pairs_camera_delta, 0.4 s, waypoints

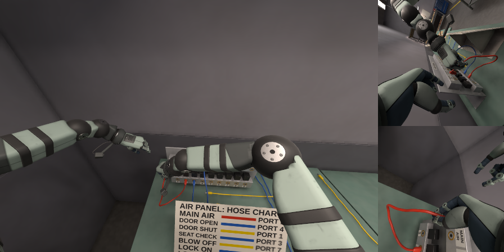R -108 243 594, 10 74 66, -80 -34 49, 0, tips 13 35 105, 20 42 106, 5 39 106, -8 35 50. L -211 120 581, 16 60 78, -99 5 16, 26, tips 13 -13 104, 13 -66 106, 5 -37 62, -8 -34 55. Base. Camera 1597, 0 -82 -58

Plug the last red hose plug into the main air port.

R: position x=+2 y=-11 z=-8 rotation rx=+7.9 ry=-5.9 rz=-6.8 thumb thumb_x=+0 thumb_y=+7 thumb_z=-2 index index_x=-1 index_y=-1 index_z=-1 middle middle_x=+0 middle_y=-4 middle_z=-2 ring ring_x=+0 ring_y=+0 ring_z=+0 | L: position x=+0 y=+0 z=+1 rotation rx=-0.1 ry=+0.0 rz=+0.2 grip=+1 thumb thumb_x=+0 thumb_y=+0 thumb_z=+0 index index_x=+0 index_y=+0 index_z=+0 middle middle_x=+0 middle_y=+1 middle_z=-1 ring ring_x=+0 ring_y=+0 ring_z=+0 | base forward=+0 left=+1 turn_left=+0.0
